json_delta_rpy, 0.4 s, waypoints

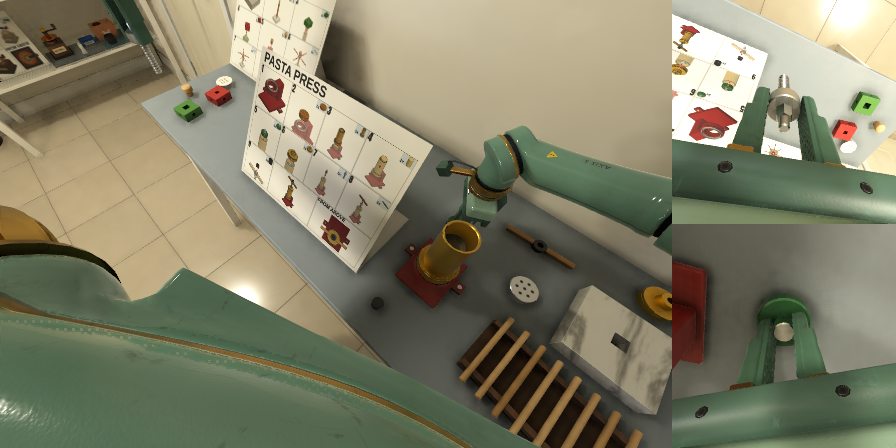R 537 -100 27, 0 0 -100, 99 14 0, 17. L 422 507 348, 0 0 -100, 18 98 0, 27. Base. Camera 131 28 549, 46 21 -86, 42 -91 0

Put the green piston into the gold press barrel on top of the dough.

{"right": {"position": {"x": -0.4, "y": -0.3, "z": 19.4}, "grip": 0.00}, "left": {"position": {"x": -0.1, "y": -0.1, "z": 0.3}, "grip": 0.00}, "base": {"forward": 0.0, "left": -0.2, "turn_left": 0.0}}
